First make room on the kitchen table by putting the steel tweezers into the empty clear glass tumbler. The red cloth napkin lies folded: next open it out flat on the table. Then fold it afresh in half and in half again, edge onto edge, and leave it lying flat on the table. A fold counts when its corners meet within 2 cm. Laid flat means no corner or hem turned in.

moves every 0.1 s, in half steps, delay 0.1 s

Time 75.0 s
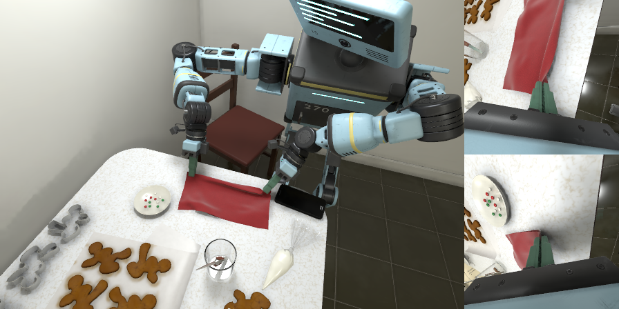C545 R470674401489588455521547586002e459615500 L534674386445578471521547586002e624589378

R493474478511500496500 L497472479513500498500
R491460471515500497500 L495460469517500496500
R489450464521500497500 L493450465520500496500e521466503
R487446460522500495500 L491444461522502495500
R485446456522502495500 L490444457522500495500
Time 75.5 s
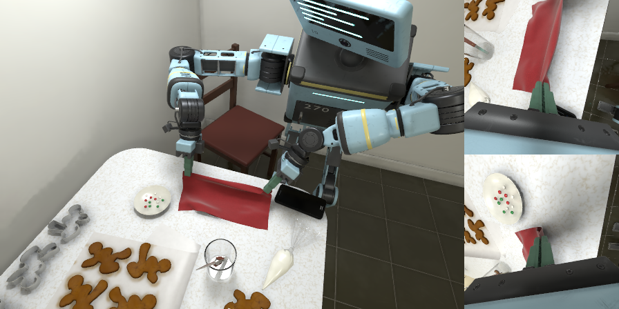C545 R468662393493595469523532592002e458613486 L532663378448584483522533592002e630583377

R485446453521502497500 L489446454522500495500
R486446451520500499500 L491446452521502494500
R485448450518500497500e515472415 L492450451520502496500
R483450449518500497500 L491450450518500494500
R485452447517500499500 L489452448517500496500
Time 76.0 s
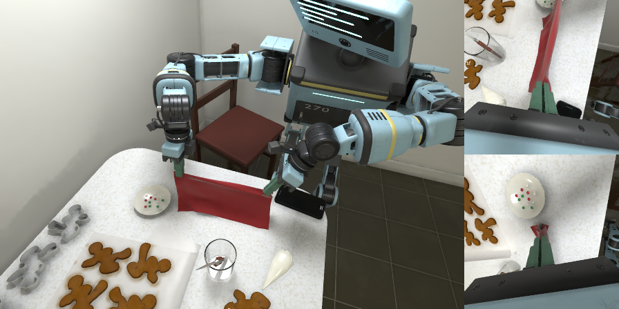C545 R465648380498599487524513596002e461607462 L529648364451587499523514596002e632590374

R485454447514502499500 L489454448515500497500
R485458453514502499500 L489460451514500496500
R487464460511500499500 L490464460511500496500
R489474470508500499500 L492474472508500497500
R493482481 L496482480504500498500
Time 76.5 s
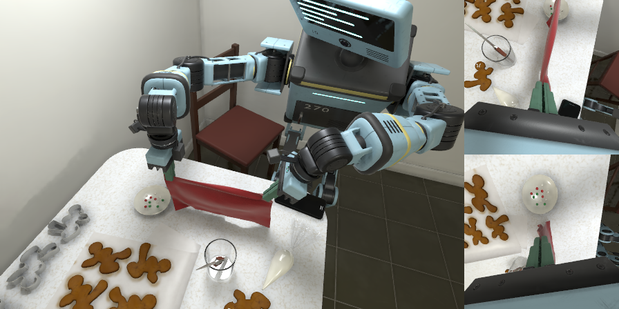C545 R462638368501600499524501597002e471601442 L526638353454588511524501597002e623594377

R495490490502500501500 L499492489501500498500
R497496497502500501500
hold
hold
hold
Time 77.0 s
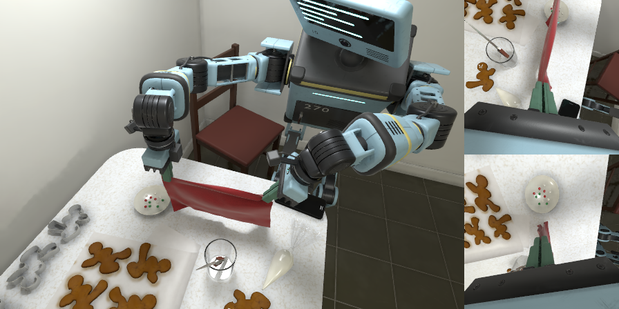C545 R462637366501600500524500597002e473600440 L526637351454588512524500597002e621595377

hold
hold
hold
hold
hold
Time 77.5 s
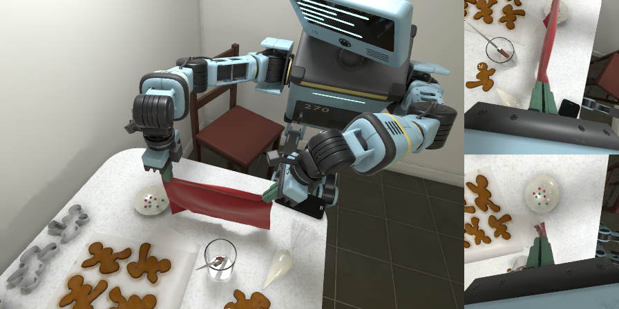C545 R462636366501600500524500597002e473600440 L526637351454588512524500597002e621595377

hold
hold
hold
hold
hold
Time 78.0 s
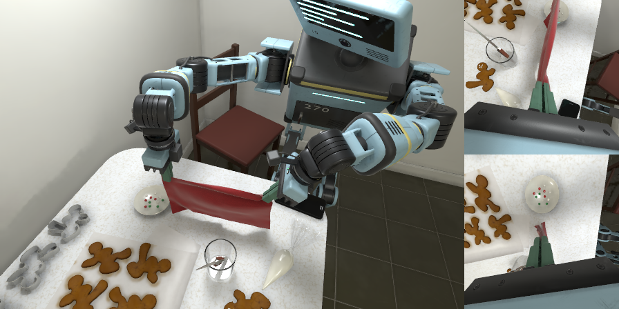C545 R462636366501600500524500597002e473600440 L526637351454588512524500597002e621595377

hold
hold
hold
hold
hold
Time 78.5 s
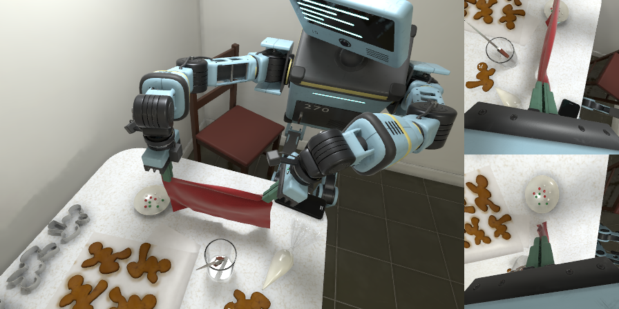C545 R462636366501600500524500597002e473600440 L526637351454588512524500597002e621595377

hold
hold
hold
hold
hold
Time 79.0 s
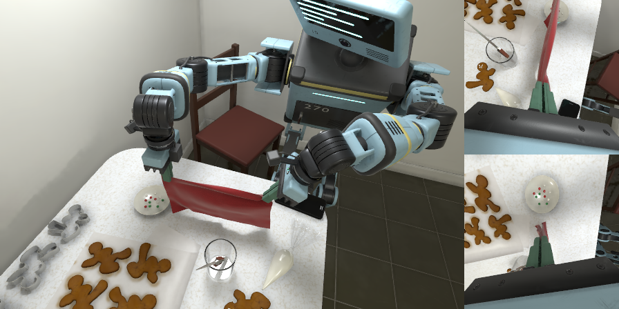C545 R462636366501600500524500597002e473600440 L526637351454588512524500597002e621595377

hold
hold
hold
hold
hold
hold
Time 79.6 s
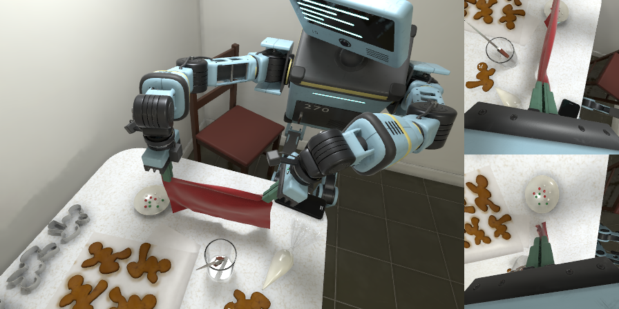C545 R462636366501600500524500597002e473600440 L526637351454588512524500597002e621595377

R503500521503500500500 L506500518501500498500
R509500542506500500500 L511500539505500497500
R515500566508500499500e471500549 L517498563508500497500
R519500582513500498500e469498560 L522498579511500496500
R520500594514500496500e468504568 L524498589512500495500
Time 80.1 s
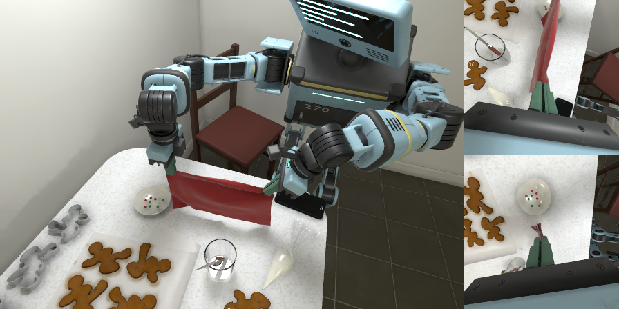C545 R464636377501600505524495597002e467601450 L529637361455588516524495597002e628592375

R522500598514502496500e473496569 L524500595512500495500
R523498599517502496500e477494570 L526498596512500495500e530474496
R525500600517500496500e481504565 L527500597515500495500e525476498
R523502599518500494500e483508562 L526504596516500493500
R523506599520500496500e488498563 L526508596518500494500
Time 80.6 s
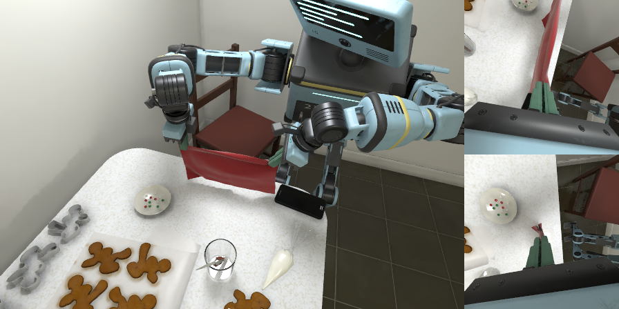C545 R470636402504598518524482595002e461601468 L535636387458587527523482595002e635586374

R525508600522500495500e493482563 L527510597521500494500
R525512600524500494500e496478566 L527514597522500493500
R521526595524502494500e497492558 L525528590522500493500
R519542582521502494500e496510547 L522544579519500493500
R514566551515500495500 L515568550512500495500
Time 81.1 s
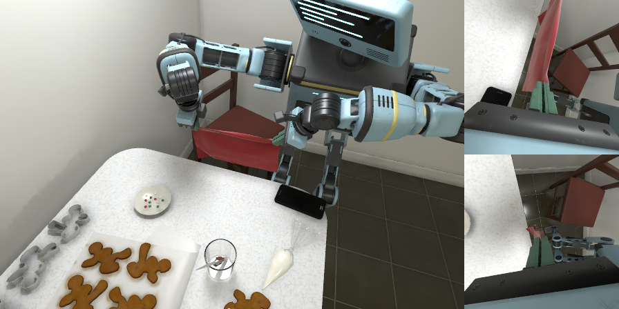C545 R476640427508593536523463590002e459599484 L540641411462582543522463590002e637589373

R504582517 L507584514
R494584479500500500500 L498586477500500500500
R488574450493500502500 L491576450494500500500
R483560430490500502500 L486560430492500501500
R480546419489498504500 L483546419489500501500
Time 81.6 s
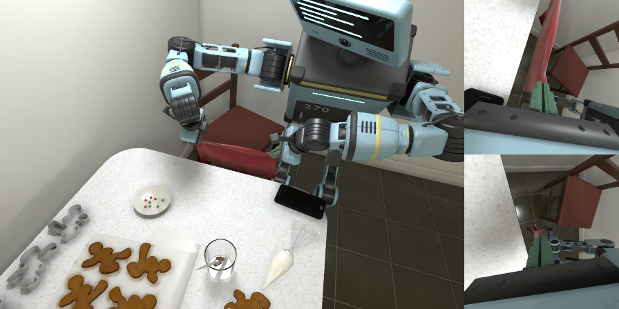C545 R475660424509592538523461589002e459603477 L540660408462581545522461589002e635601370

R478538412488498505500e511494433 L481538412487500502500
R478534410486500504500e514492428 L480534409487500502500
R477528407486500504500 L482530408487500502500
R477524407488500505500 L482526408487500502500
R476524408489500504500 L480524406487500502500
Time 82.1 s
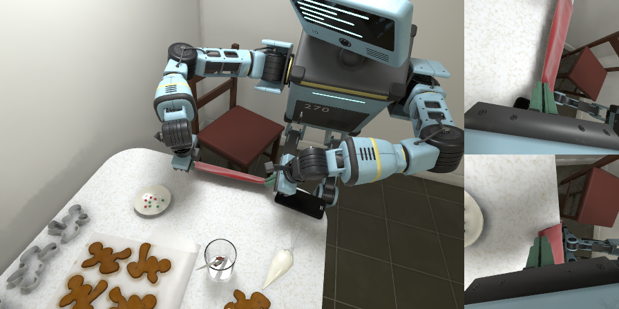C545 R469668400507596528523471593002e463602458 L534669384460584536523471593002e631609371

R476524408489500504500e527508426 L479522408487498502500
R476522411489500504500 L479520414489498501500
R478518421492500503500 L483518419490500502500
R483514437493500502500 L488514437492500501500
R487510457495500503500 L492512457
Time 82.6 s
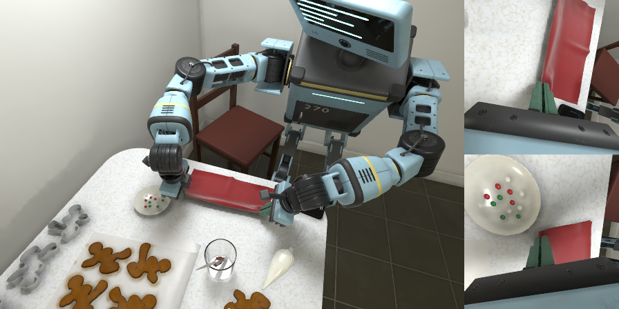C545 R464674377505598521524479595002e472606439 L529674361458586529524479595002e621616375

R493506478 L495506478
hold
hold
hold
hold
R499502502500498500540 L503500497498500499540
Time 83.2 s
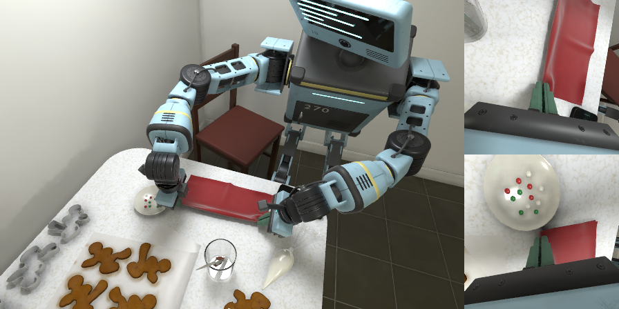C545 R463674373504598519524481595002e474607437 L528675357458587528523480595002e619617376

R499502502500498500540 L503500497498500499540
R499502502500500500540 L500500500498500499537
R502502501500500500540
R502500501500500500540
R501500498500500500540 L500500500
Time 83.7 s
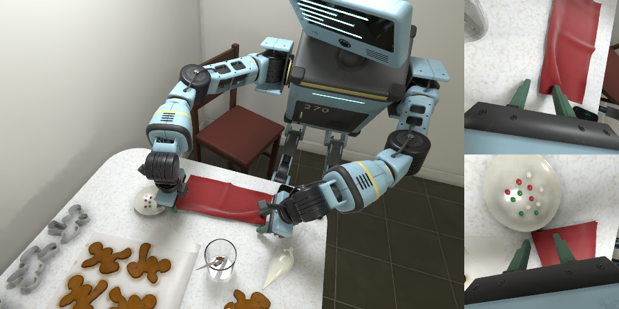C545 R463675373504598519523481595061e474607437 L528675357459587528523481595045e619617377

R501500498500500500537
hold
hold
hold
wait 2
R498490499 L505488497
